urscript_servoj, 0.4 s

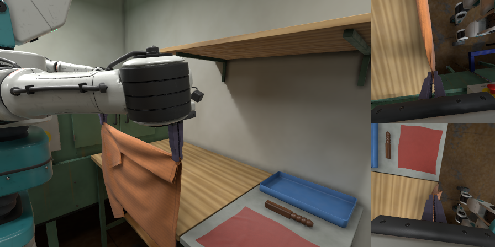R joints 97 62 -88 114 -87 94 -39, 434 -286 1026, 9 0 -100, -100 0 -9, 4. L joints 126 62 -124 106 -75 84 -52, 433 338 1026, 0 0 -100, -100 0 0, 7. Torso joints 399. Base. Camera 60 -727 1257, 66 72 -21, 74 -67 3
servoj([1.7000, 1.0901, -1.5288, 1.9828, -1.5253, 1.6340, -0.6778]) # right
rq_move(248) # right
servoj([2.1945, 1.0846, -2.1603, 1.8454, -1.3080, 1.4744, -0.9070]) # left
rq_move(242) # left
set_torso([0.399])
set_base([0.000, 0.000, 0.0000])

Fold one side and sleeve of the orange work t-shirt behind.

servoj([1.6415, 1.0123, -1.5849, 1.8460, -1.5718, 1.5557, -0.7383]) # right
servoj([2.0777, 1.0119, -2.1677, 1.7265, -1.3337, 1.3788, -0.9583]) # left
rq_move(240) # left
set_base([0.000, 0.000, 0.0003])
